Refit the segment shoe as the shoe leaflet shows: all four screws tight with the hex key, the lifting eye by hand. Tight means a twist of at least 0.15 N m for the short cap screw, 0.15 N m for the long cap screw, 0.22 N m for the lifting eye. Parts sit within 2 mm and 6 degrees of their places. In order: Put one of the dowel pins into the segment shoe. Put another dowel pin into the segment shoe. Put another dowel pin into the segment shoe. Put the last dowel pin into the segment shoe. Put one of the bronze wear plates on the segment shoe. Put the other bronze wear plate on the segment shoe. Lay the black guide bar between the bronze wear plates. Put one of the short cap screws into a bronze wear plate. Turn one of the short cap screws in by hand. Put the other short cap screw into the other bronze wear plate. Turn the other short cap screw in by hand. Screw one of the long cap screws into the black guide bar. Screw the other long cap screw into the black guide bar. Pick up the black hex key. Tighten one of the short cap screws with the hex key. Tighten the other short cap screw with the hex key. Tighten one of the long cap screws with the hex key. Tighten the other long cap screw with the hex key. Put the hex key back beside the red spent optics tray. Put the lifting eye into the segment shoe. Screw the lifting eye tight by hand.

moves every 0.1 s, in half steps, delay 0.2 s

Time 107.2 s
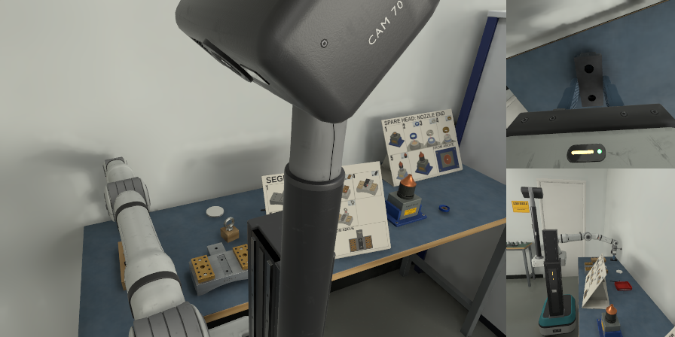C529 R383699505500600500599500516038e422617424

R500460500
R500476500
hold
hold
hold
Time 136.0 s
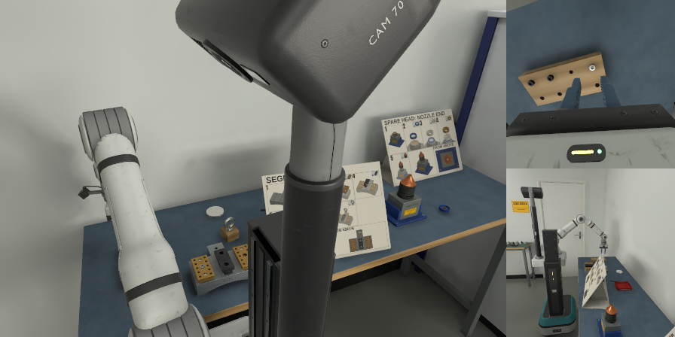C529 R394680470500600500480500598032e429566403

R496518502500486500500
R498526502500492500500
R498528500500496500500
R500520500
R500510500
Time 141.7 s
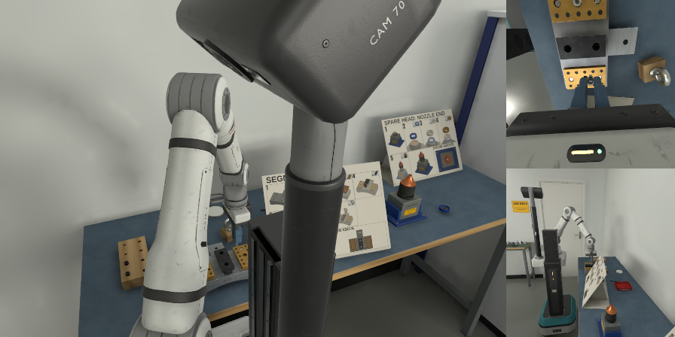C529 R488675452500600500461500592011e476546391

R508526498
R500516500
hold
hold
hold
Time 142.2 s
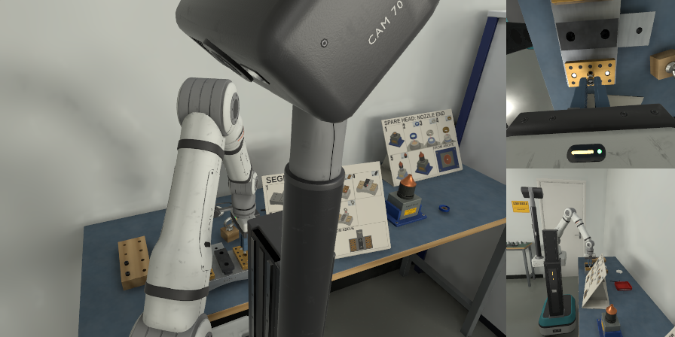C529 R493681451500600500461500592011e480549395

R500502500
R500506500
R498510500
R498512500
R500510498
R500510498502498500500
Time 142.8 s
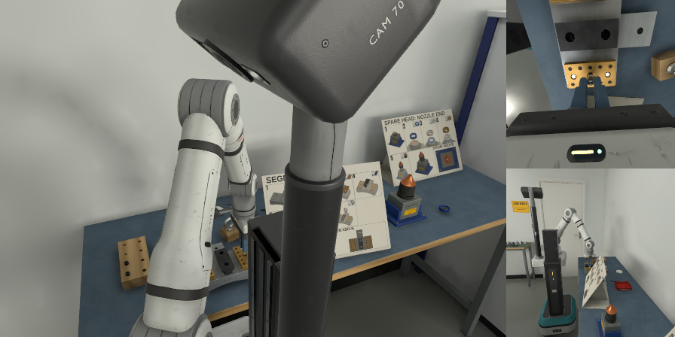C529 R492683451500600500461500592011e480550396

R500510500
R500510502500500500500
R500510500
R500510500
R500510500
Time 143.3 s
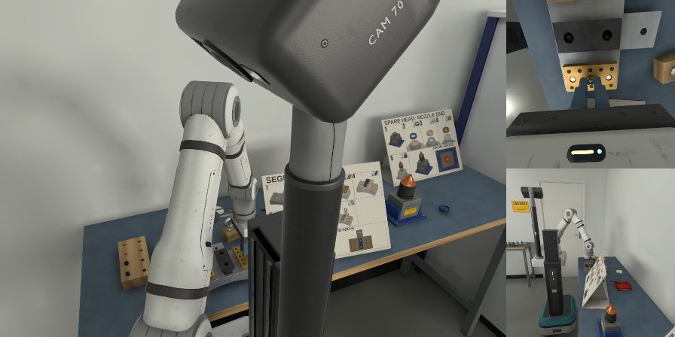C529 R492686451500600500461500592011e480551397

R500510500
R500500500
hold
hold
hold
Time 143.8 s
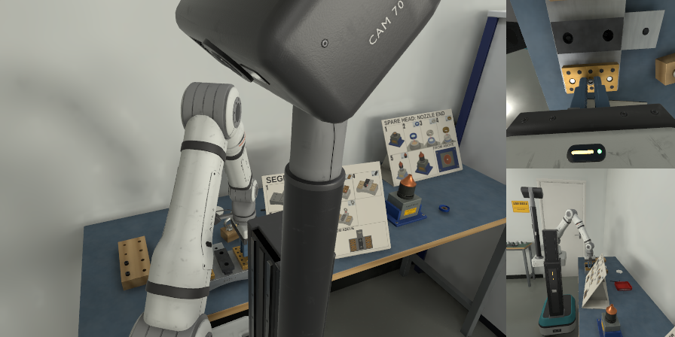C529 R493687451500600500461500592011e480552398

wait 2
R498500500500500500510
R498500500500502500507
R498504500
R498506500
R500504500
hold
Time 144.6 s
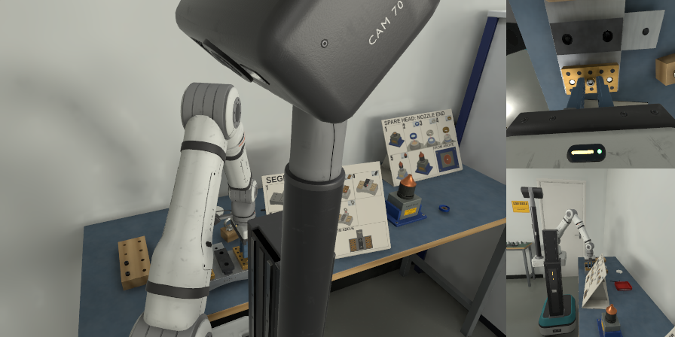C529 R492687451500600500461500592018e480553398

R500500500500500500483
hold
hold
hold
hold
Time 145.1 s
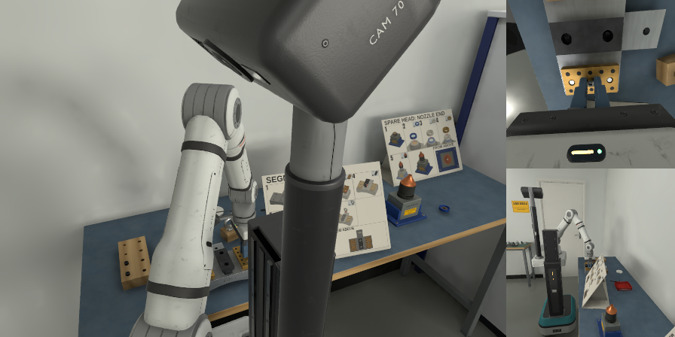C529 R492688451500600500461500592011e480553399

hold
R500502500500502500500
R500502500500514500500
R500500500500532500500
R498498500500564500500
R498500500500594500500
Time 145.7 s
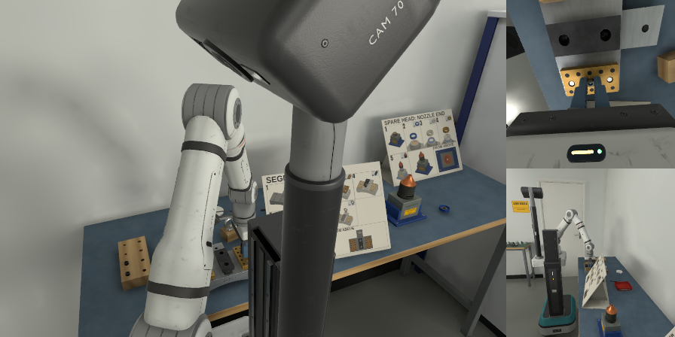C529 R492688451500600500469500595011e480553399

R500500500500608502500
R500500498500610502500
R498500498500610500500
R498500500500610500500
R498500500500612502500
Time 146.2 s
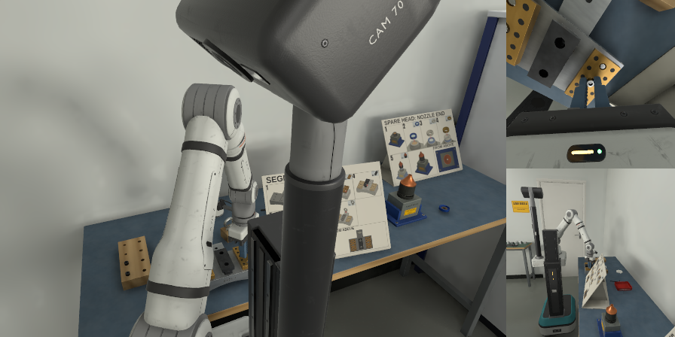C529 R492688451500600500555500583011e480553399

R498500500500612502500
R498500498500610502500
R498498498500610500500
R498498498500612502500
R498500498500612502500
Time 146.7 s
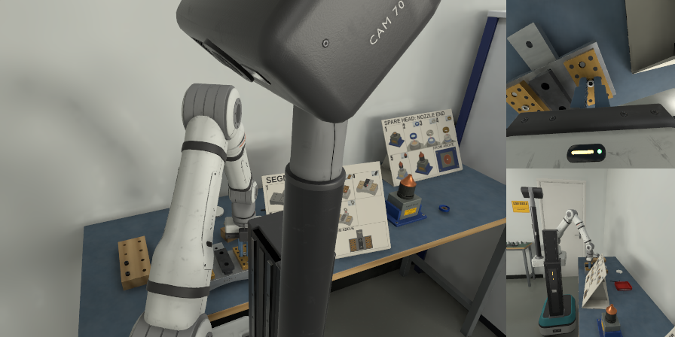C529 R492688451500600500600500495011e480553399

R500500500500610500500
R500500500500610500500
R498500500500612502500
R498500500500612502500
R498500500500610500500
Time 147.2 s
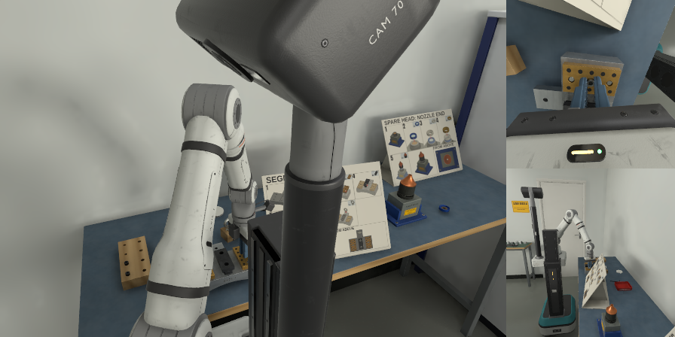C529 R492688451500600500546500411011e480553399

R498498500500610500500
R498498500502610500500
R498500500502612502500
R498500500500612502500
R498500500500610502500
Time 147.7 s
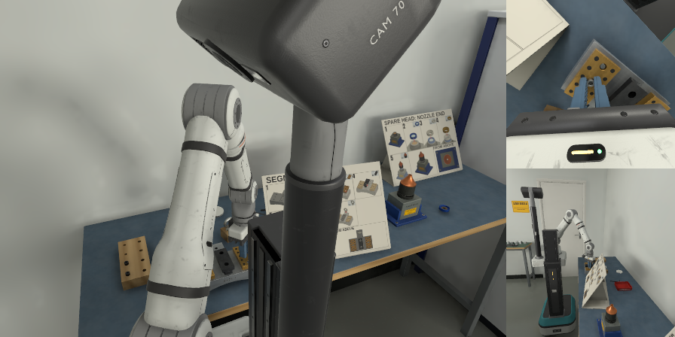C529 R492688451500600500455500411011e480553399

R498500500500610500500
R498498500500604500500
R498498500500566500500
hold
hold
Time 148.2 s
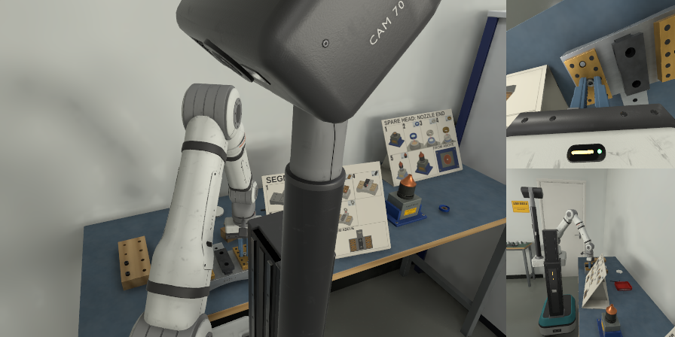C529 R492688451500600500400500498011e480553399

hold
R498500500500500500512
hold
hold
hold
R500490498
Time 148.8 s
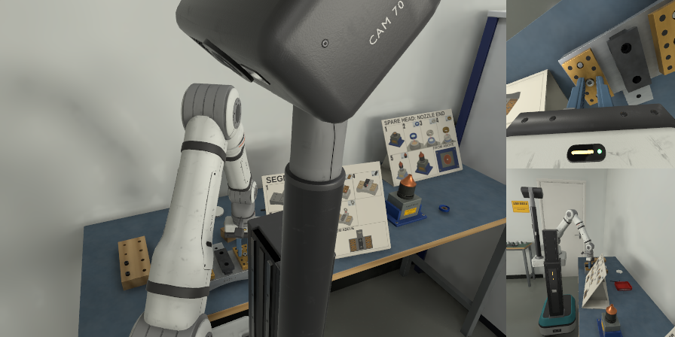C529 R492688451500600500400500503022e480553399

R500476498500498500500
R498470500500496500509
R494476498500492500500
R488482498500486500500
R482486495500480500500
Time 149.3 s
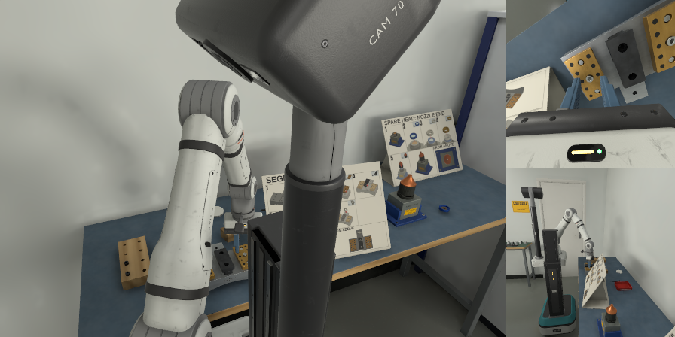C529 R492684451500600500400500500032e480551397

R476486495500474500500
R472482493500468500500
R472482493500464500500
R476486493500464500500
R482488495500462500500
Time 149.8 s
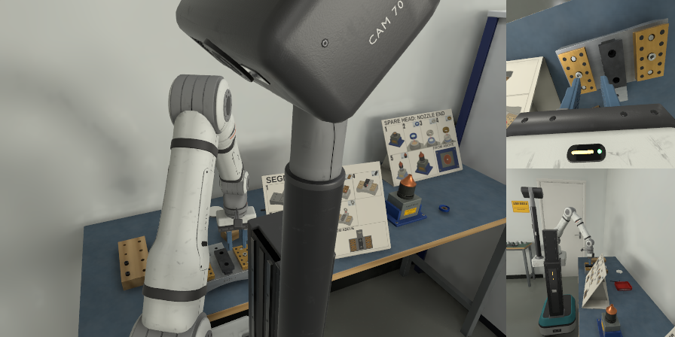C529 R486679450500600500403500477032e476548393

R486492497498462500500
R490496498498462500500
R494500500500462500500
R496500500500464500500
R496500498500464500500
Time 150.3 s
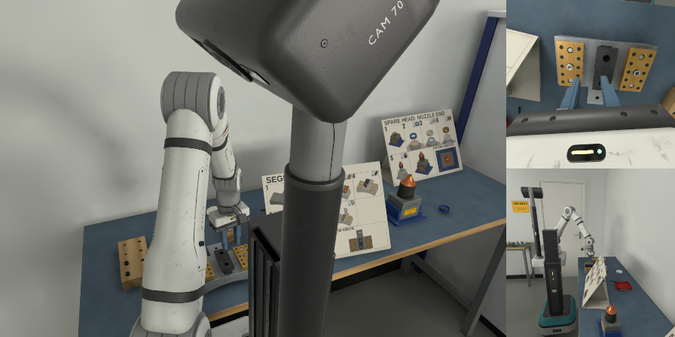C529 R482677449500600500417500444032e474546391

R494500500500462500500
R494498500500462500500
R496498500500462500500
R496500498500462500500
R496500500500464500500
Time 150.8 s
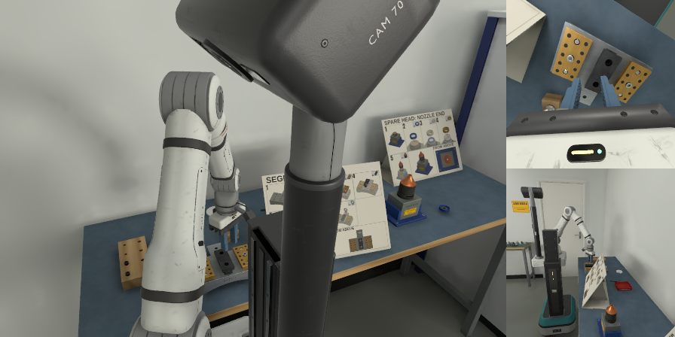C529 R481677449500600500442500419032e473546391

R496500500500464500500
R494500500500462500500
R494500500500462500500
R496498500500462500500
R496498498500462500500
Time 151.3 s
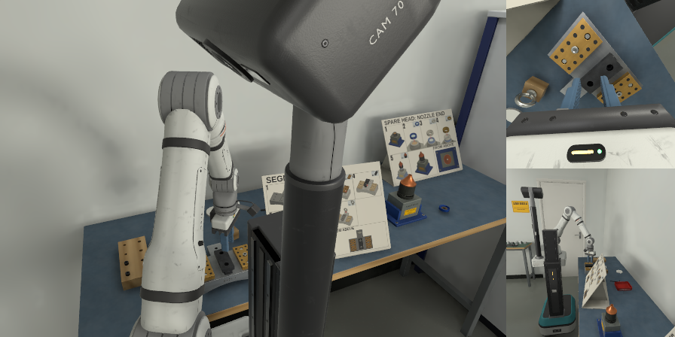C529 R480677448500600500471500404032e473546391

R496500498500464500500
R496500500500464500500
R496500500500462500500
R496498500500462500500
R496498500500462500500
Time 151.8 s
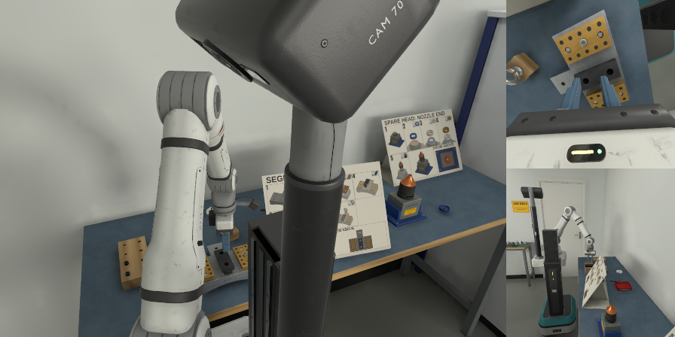C529 R479677448500600500506500400032e472545390

R494500500500462500500
R494500500500464500500
R496500500500464498500
R494498498500462498500
R490498498500462500500
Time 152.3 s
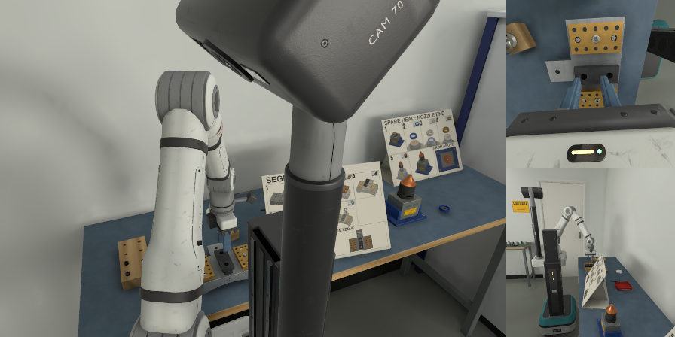C529 R477677448500600500540500409032e472545390

R486500497500462500500
R480500497500462500500
R472500497500464500500
R464502497500464500500
R458502494498462500500
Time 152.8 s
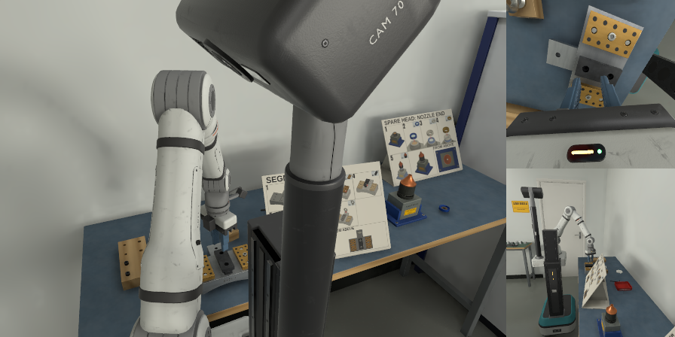C529 R474677448500600500573500431032e470545390

R454502492498462500500
R452502492500462500500
R452502494500462500500
R452502494500464500500
R452502494500464500500
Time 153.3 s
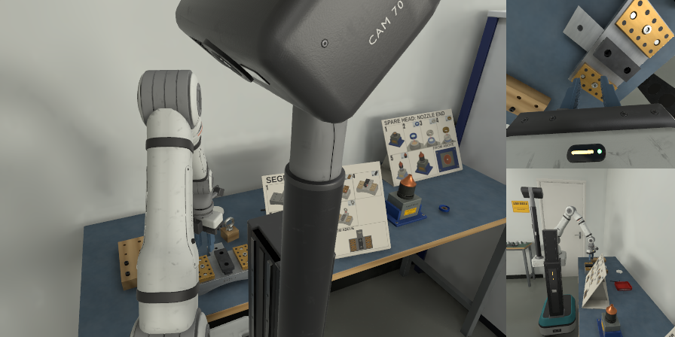C529 R463677446500600500591500458032e464545390

R452500494500462500500
R454500494500462500500
R454502494500462502500
R452502492500462502500
R452502494500462500500
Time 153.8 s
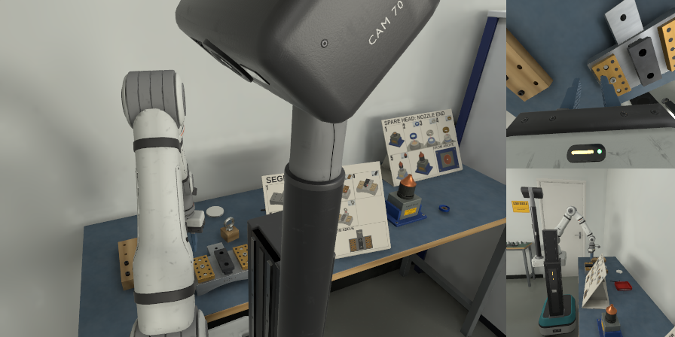C529 R449678445501600500600499496032e458545389

R454502494500464500500
R456502494500464500500
R458502492500462500500
R462502493500462500500
R468500495500462500500
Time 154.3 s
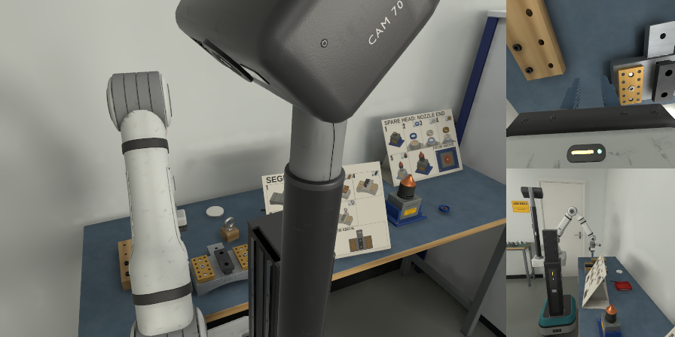C529 R437678443500600500595500531032e452545389

R472500495500462500500
R474502495500464500500
R474502495500464500500
R476500495500462500500
R476500495500462500500
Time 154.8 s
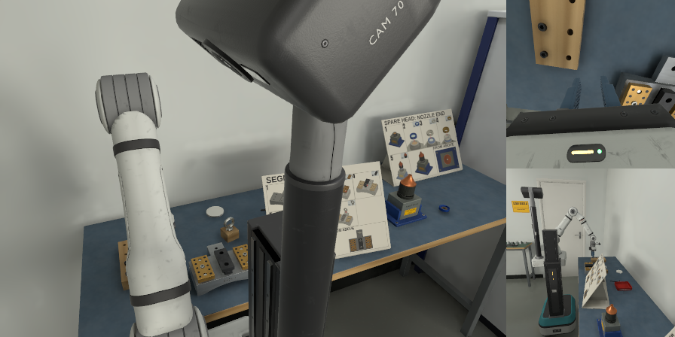C529 R429679442501600500579499562032e447546388

R476500495500462500500
R476500495500462500500
R476500493500462500500
R478502493500464500500
R478502495500464500500
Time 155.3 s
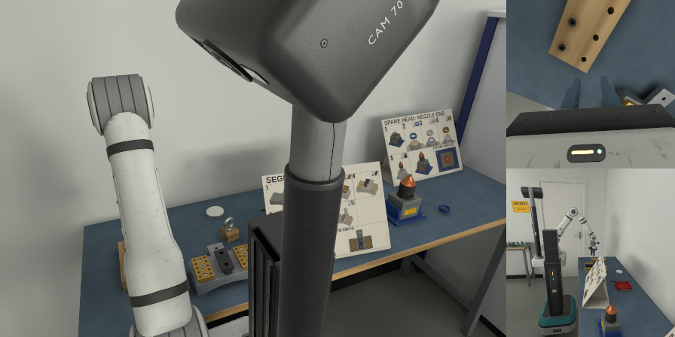C529 R423679441501600500554499584032e444546388

R476500495500462502500
R476500495500462500500
R476500495500462500500
R474502495500462500500
R476502495500464500500
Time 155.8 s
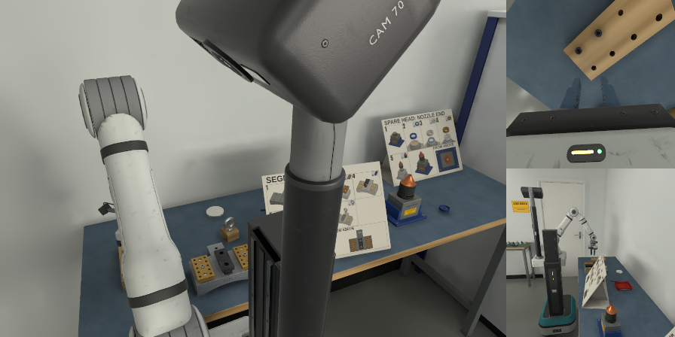C529 R417679439500600500522500598032e440547387

R476500495500464500500
R476500493500464500500
R478502493500464500500
R480502495500468500500
R482502497500474500500
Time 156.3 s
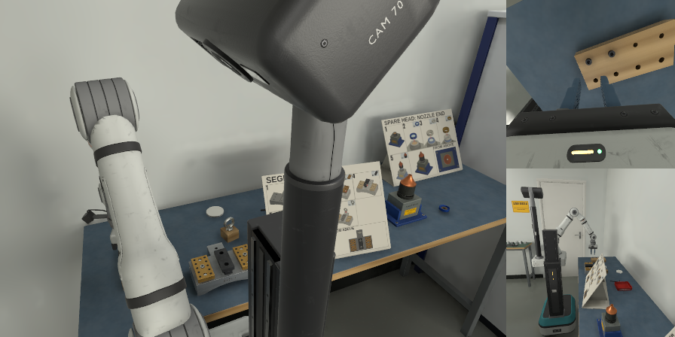C529 R409680438500600500483500599032e437548387

R488506498500480500500
R492518498500484500500
R494520500
hold
hold
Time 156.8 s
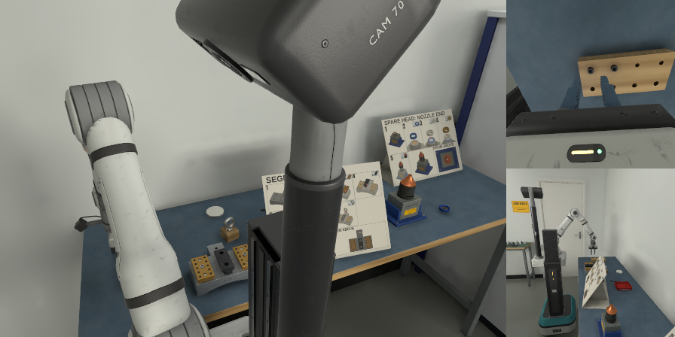C529 R406682437500600500463500593032e434549388

R500498500500498502500
R500500500
R500500500500500500500
R500506500
R500518500
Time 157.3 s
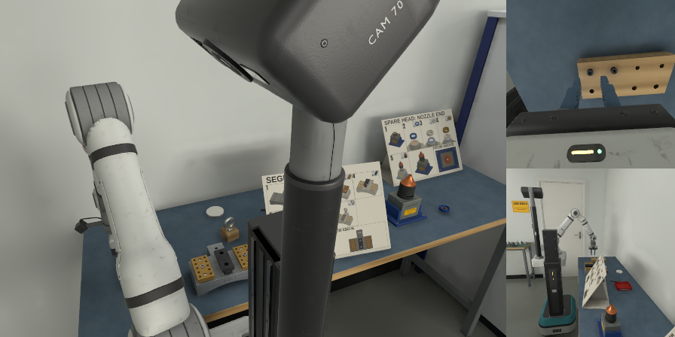C529 R405683437500600500462500593032e434550388

R500520500
hold
hold
hold
hold
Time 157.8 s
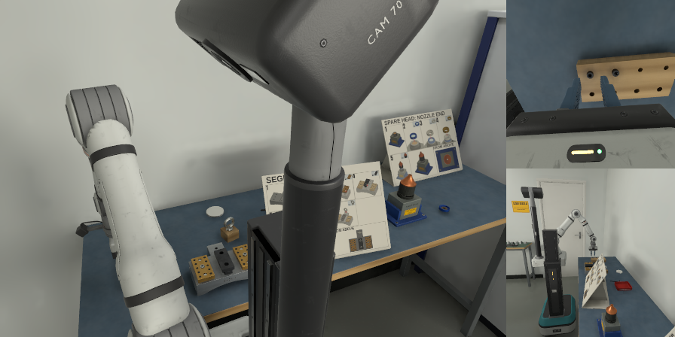C529 R405686437500600500463500593032e433552390

R500516500
R500530498
R498534498
R500528500
R500516500
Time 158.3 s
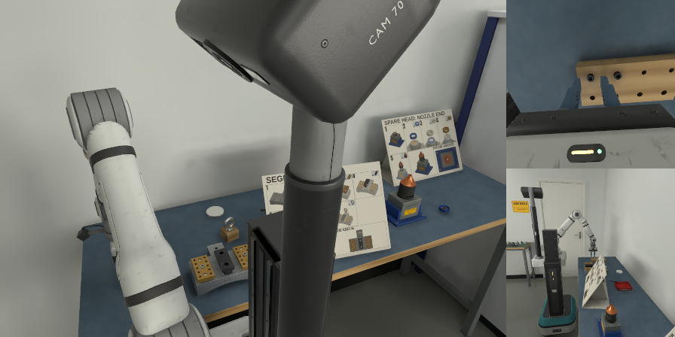C529 R405690437500600500463500593032e432553392

hold
hold
R500500500500500500469
R500500500
hold
hold
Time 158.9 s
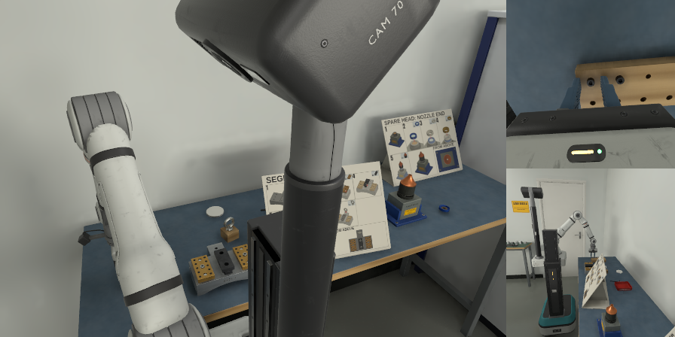C529 R405693437500600500463500593032e430556394

hold
hold
R500496500
R500484500
R500470500
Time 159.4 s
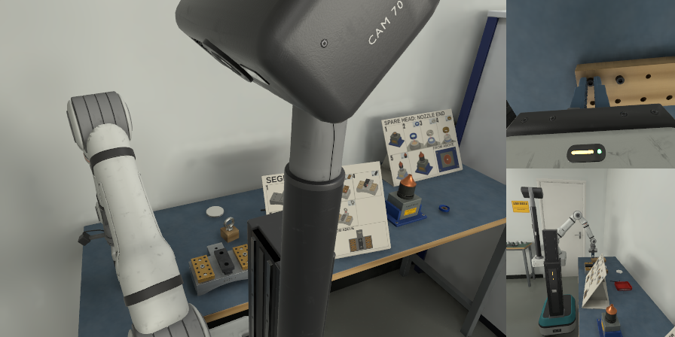C529 R405693437500600500463500593011e430556394

R500456500
R500450500
R500458500
R500472500
R500486500
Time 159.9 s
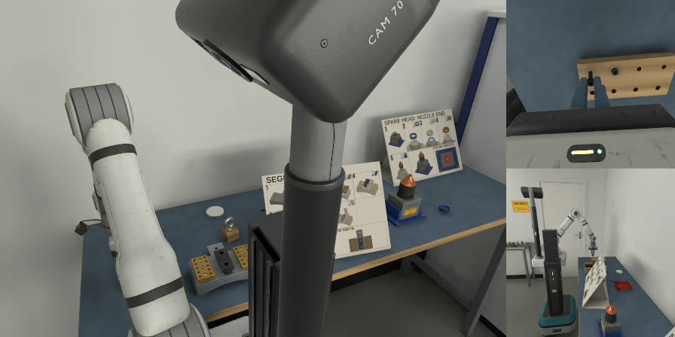C529 R405685437500600500463500593011e433551389

hold
hold
hold
R516496503500496500500
R534490503500490500500
R554486506500482500500
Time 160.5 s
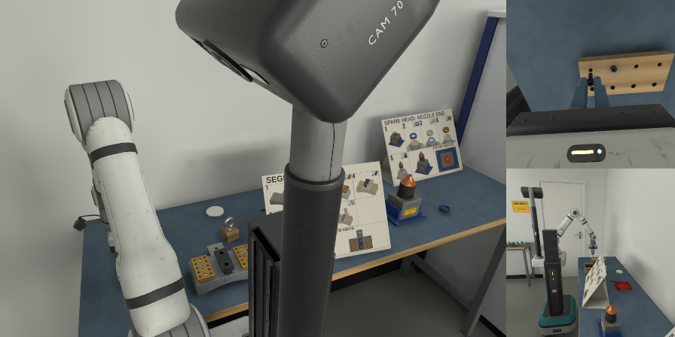C529 R405681437500600500463500593011e434549387

R570484507500478498500
R582480509500474498500
R588478507500472498500
R580478505500474498500
R572480505500476498500
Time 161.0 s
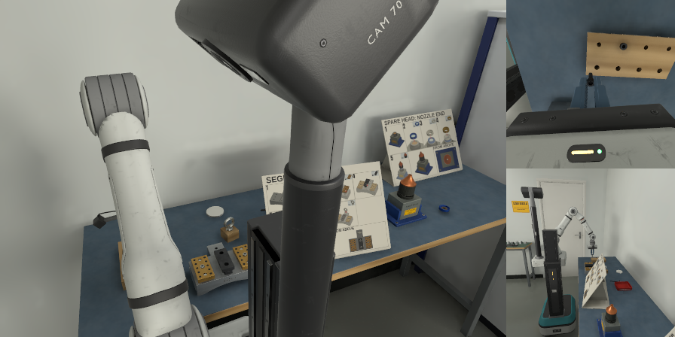C529 R421677438500600500447500585011e443545385

R574480505500474500500
R584482501500470500500
R594484499500468498500
R600486498500468498500
R604490500500466498500
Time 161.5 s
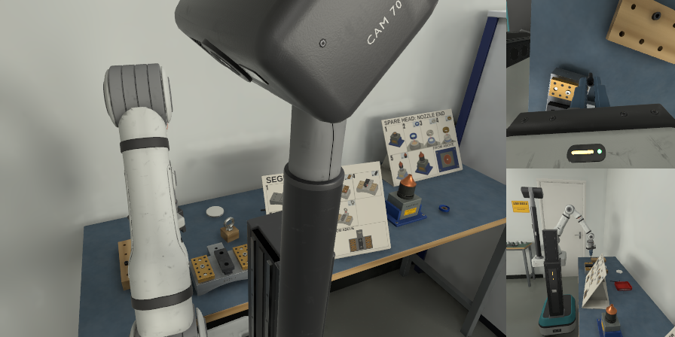C529 R442671439500600500427500569011e455540382

R604494500500466498500
R594500499500470498500
R580502501500474498500
R560510500500480498500
R540520501500486498500
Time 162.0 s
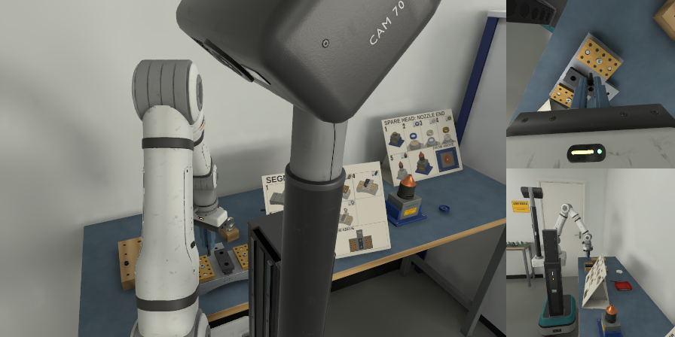C529 R469669439500600500410500544011e467539379

R520526501500492500500
R508526500
hold
R500504500
hold
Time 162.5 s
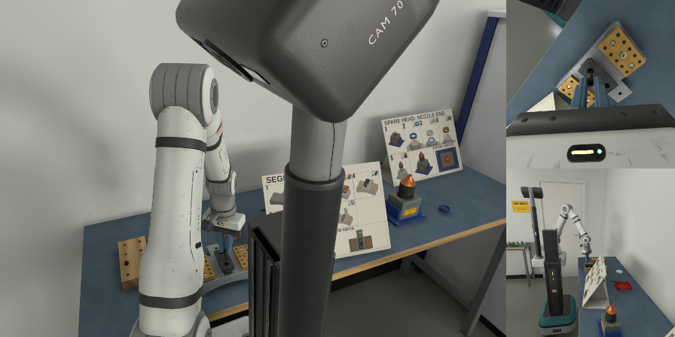C529 R479674439500600500406500533011e472541383

hold
R498502500
R498508500
R500510498
R500512500
R500510500
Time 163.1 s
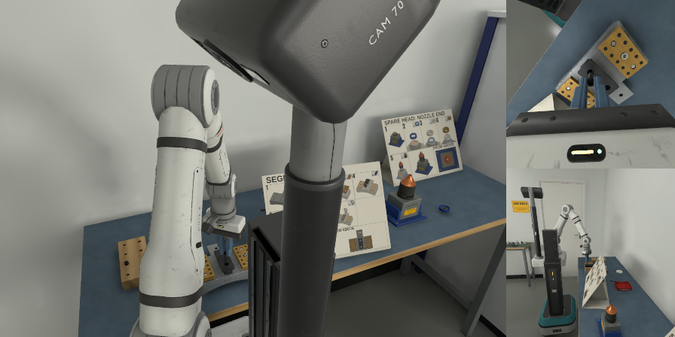C529 R479676439500600500406500533011e472542385

R500510500
R500512500
R500512500
R498510500
R498510500
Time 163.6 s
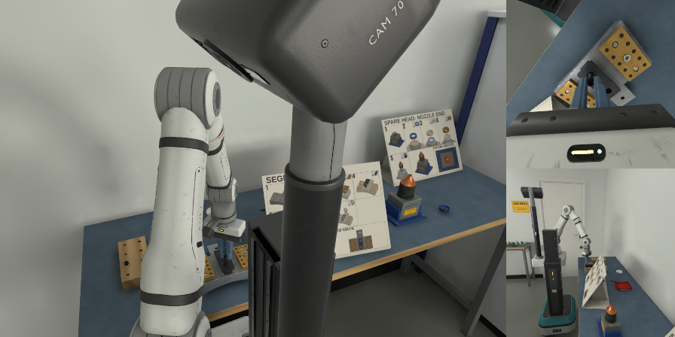C529 R479679439500600500406500533011e472543387

R500510500
R500510500
R500510500
R500510500
R500510500
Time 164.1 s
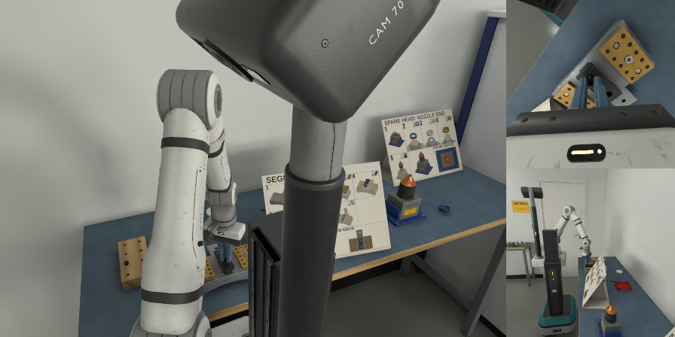C529 R479682439500600500406500533011e473544389

R500510500
R500510500
R500512500
R500510500
hold
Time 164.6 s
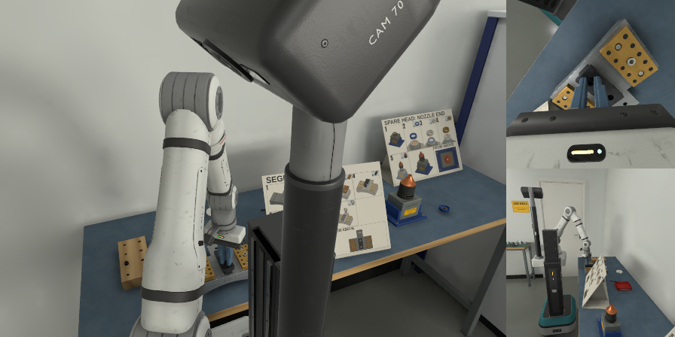C529 R479685439500600500406500533011e473546391

hold
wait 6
R500502500500506500500
R500502500500542500500
R500502500500582500500
R500502500500602500500
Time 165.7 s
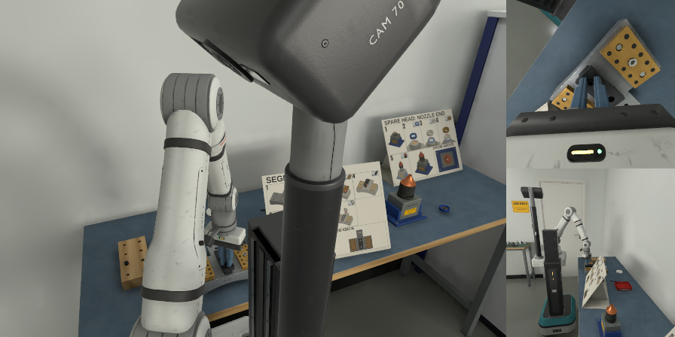C529 R479686439500600500406500535011e473547392

R500502500500604500500
R500502500500604500500
R500502500500606500500
R500502498500606502500
R500502498500604502500
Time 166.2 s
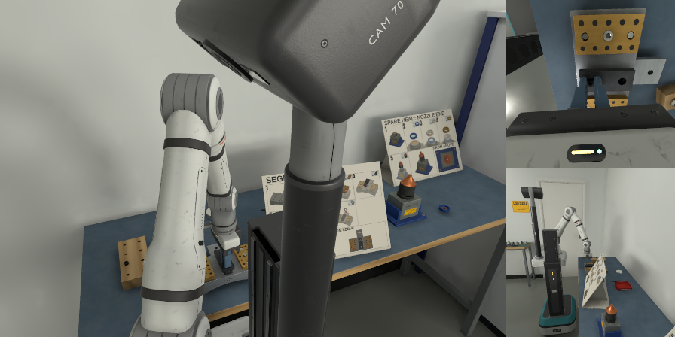C529 R479686439500600500466500594011e473547392

R500502498500604500500
R500502498500606500500
R498502498500606502500
R498502498500604502500
R498502498500604502500
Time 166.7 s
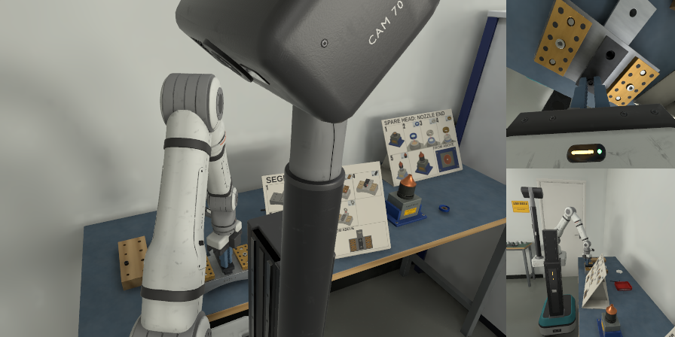C529 R479686439500600500560500580011e473547392

R498502498500606502500
R498502498500606502500
R498502498500604502500
R498502498500604502500
R498500498500604502500
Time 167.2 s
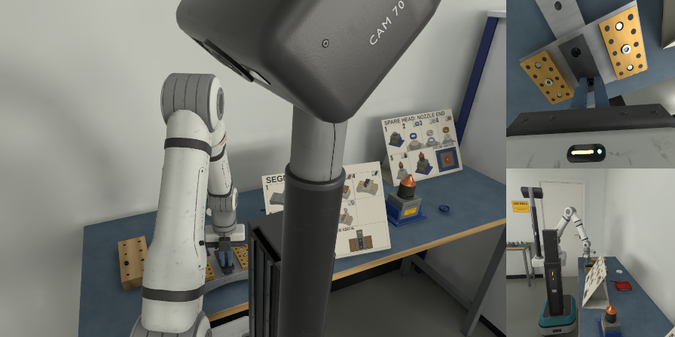C529 R479686439500600500600500495011e473547392

R498500498500604502500
R498500498500604502500
R498500498500606502500
R498500498500606502500
R498500500502604502500
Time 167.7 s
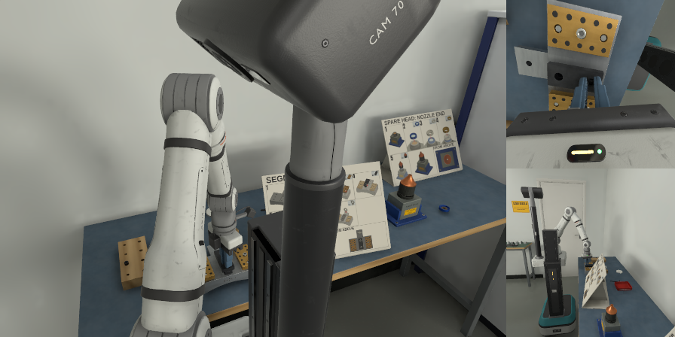C529 R479686439500600500553500415011e473547392

R498500500502604502500
R498500500502606502500
R498500500502606502500
R498500500502604500500
R498500500502604500500
